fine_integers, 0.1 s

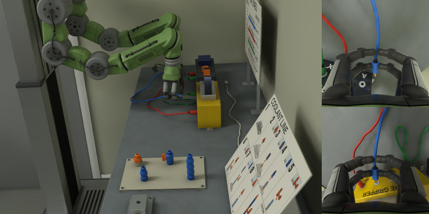R 508 -186 930, 0 0 -100, 33 94 -1, 0, tips 18 -9 130, 18 7 130, -18 12 129, -18 -13 129. L 493 200 902, 0 0 -100, -37 93 0, 0, tips 19 10 130, 18 -6 130, -18 -13 129, -18 13 129. Base. Camera 593 -1754 1649, -8 90 -43, 100 6 -8
50845,-18603,93030,-5315,-30932,73,0,1798,-876,12993,1842,673,13013,-1842,1203,12899,-1842,-1335,12934,49296,19959,90177,5857,-30823,-4,0,1861,952,13024,1842,-638,12994,-1842,-1262,12920,-1842,1283,12920,0,0,0

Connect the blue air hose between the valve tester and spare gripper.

51983,-15860,91666,-1913,-31280,-37,0,1807,538,11954,1842,-1663,11266,-1842,-921,11467,-1842,865,11567,51077,19952,90107,2316,-31107,34,0,1846,-513,12007,1842,1524,11422,-1842,839,11617,-1842,-815,11617,-11,1,0
